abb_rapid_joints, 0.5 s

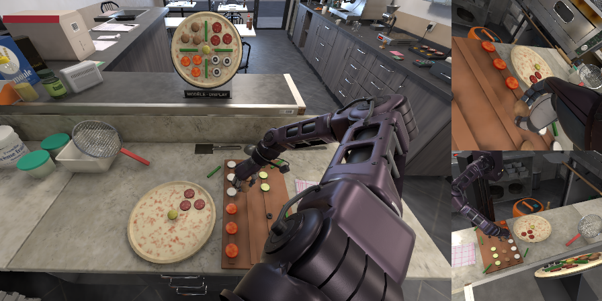R joints 23 94 -64 96 142 -40 -97, 317 -404 66, 0 0 -100, 49 87 0, 28, tips 13 18 104, 20 59 105, 5 58 105, -8 35 48, -18 34 43. Torso joints 855. Base. Head -48 44. Camera 104 -65 630, 48 -53 -70, -75 -67 0
MoveAbsJ [23.1,93.8,-64.0,95.5,141.7,-40.0,-96.6], vmax, fine, tool0;
g_MoveTo 27.7;
Set_thumb [12.9,18.1,104.1];
Set_index [20.1,59.0,105.0];
Set_middle [5.4,57.9,105.0];
Set_ring [-8.1,34.6,47.6];
Set_little [-18.1,33.7,43.5];
Set_torso [855.4];
Set_base [0.0,0.0,0.0];
Set_head [-48.3,44.4];

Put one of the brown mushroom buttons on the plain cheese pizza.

MoveAbsJ [36.3,80.2,-63.9,100.1,112.0,-41.0,-62.5], vmax, fine, tool0;
g_MoveTo 12.8;
Set_thumb [13.8,30.7,101.4];
Set_index [19.1,52.5,103.5];
Set_middle [5.3,51.9,103.2];
Set_ring [-8.2,34.7,47.2];
Set_little [-18.1,34.8,42.4];
